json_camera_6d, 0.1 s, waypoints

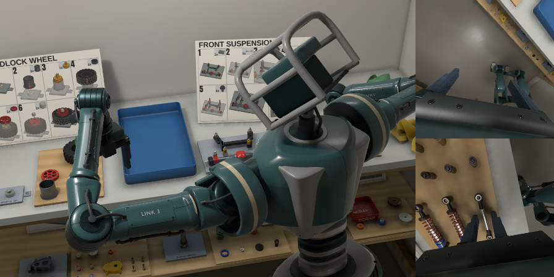R 413 33 1982, 4 82 58, 2 58 -82, 28. L -251 85 1458, 4 81 58, 79 -38 49, 110. Base. Camera 1213, -3 -81 -58
{"right": {"position": [0.413, 0.033, 1.982], "rotation": [0.999, -0.040, -0.003, 0.021, 0.576, -0.817], "gripper": 0.028}, "left": {"position": [-0.251, 0.085, 1.458], "rotation": [-0.616, -0.439, 0.654, 0.787, -0.381, 0.486], "gripper": 0.110}, "base": [0.000, 0.000, 0.000]}

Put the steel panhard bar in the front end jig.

{"right": {"position": [0.413, 0.033, 1.982], "rotation": [0.999, -0.048, 0.007, 0.033, 0.576, -0.817], "gripper": 0.000}, "left": {"position": [-0.251, 0.085, 1.458], "rotation": [-0.617, -0.439, 0.653, 0.787, -0.381, 0.486], "gripper": 0.110}, "base": [0.000, 0.000, 0.000]}
